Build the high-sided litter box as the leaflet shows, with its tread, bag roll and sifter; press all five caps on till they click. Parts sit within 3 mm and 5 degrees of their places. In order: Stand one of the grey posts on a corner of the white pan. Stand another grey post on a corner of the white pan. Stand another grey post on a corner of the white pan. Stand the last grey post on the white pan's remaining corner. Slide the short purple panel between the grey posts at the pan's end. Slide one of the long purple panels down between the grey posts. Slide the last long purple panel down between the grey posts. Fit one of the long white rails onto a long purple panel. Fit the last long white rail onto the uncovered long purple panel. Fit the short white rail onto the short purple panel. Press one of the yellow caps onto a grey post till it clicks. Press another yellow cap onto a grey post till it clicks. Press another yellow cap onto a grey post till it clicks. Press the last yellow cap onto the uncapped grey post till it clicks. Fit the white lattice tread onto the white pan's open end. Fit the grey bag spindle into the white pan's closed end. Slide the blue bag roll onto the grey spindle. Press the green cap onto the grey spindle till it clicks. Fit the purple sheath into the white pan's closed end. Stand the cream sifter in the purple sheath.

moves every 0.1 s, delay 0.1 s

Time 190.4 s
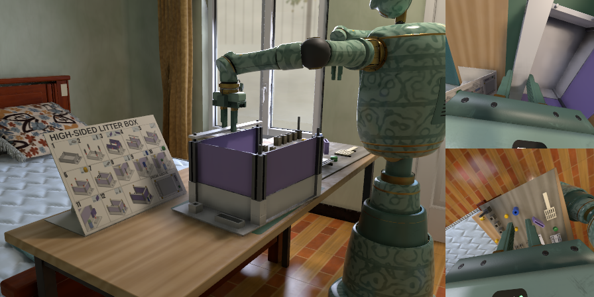C513 R644531774500600499564499423024e717482770 L506562595500600500576500435029e568497559

L501505500
L501505500
L501505500
L501504500
L500499500
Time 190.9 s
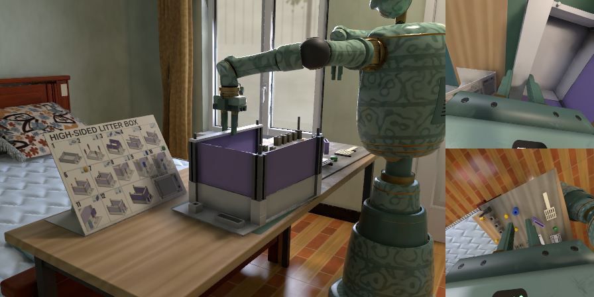C513 R644531774500600499564499423024e717481770 L506565595500600500576500435029e568497559

L500499499
hold
hold
L501499500500500500500
hold
L500500500500500500517
